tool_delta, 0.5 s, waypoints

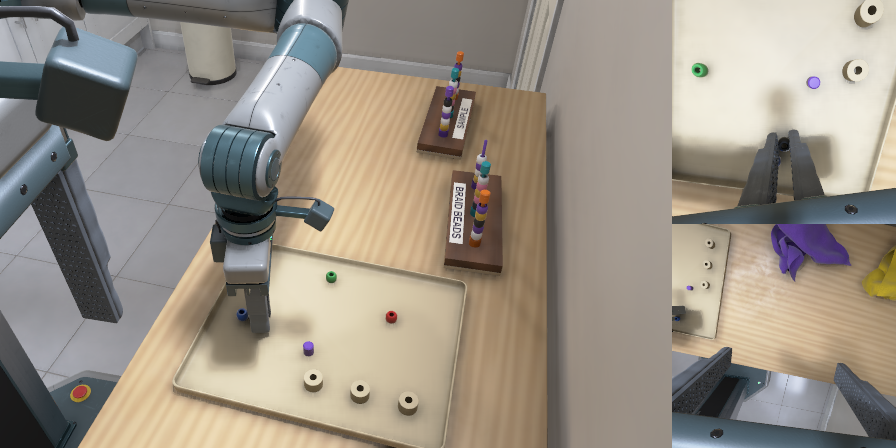R -161 286 170, 0 100 0, -18 0 -98, 128. L -101 629 502, 0 100 0, 3 0 -100, 14. Base. Camera 655, 0 68 74, 100 0 0

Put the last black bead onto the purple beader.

R500500500500500500500 L567449448500500498486 B500500500
